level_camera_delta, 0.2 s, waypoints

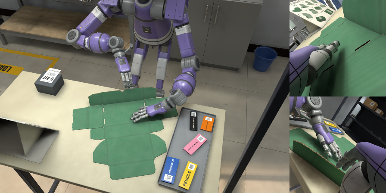R -111 1031 1057, 10 97 -22, 27 -24 -93, 76, tips 15 4 126, 21 93 127, 4 96 125, -12 97 122. L 8 1149 873, -22 98 -4, 96 22 16, 30, tips 56 -104 75, 27 -144 97, 4 -154 102, -17 -144 98. Base. Camera 1916, -1 74 67, 100 2 0

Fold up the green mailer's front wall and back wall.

R512505475491510501493t500503499i500493499m500495499r500490500 L500502499501500498498t500500500i500501500m498505505r499500500 B500500500
